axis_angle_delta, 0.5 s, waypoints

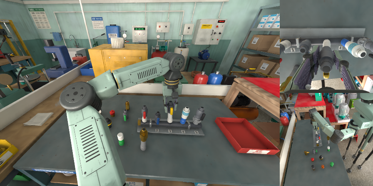R 666 -155 156, 0 -12 -99, -4 -99 12, 33. Base. Camera 245 1 515, 84 1 -54, 2 -100 0

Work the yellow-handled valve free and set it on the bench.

position: -0.1 -1.2 0.0; rotation: 1.00 0.02 0.00 6.1; gripper: 2.3
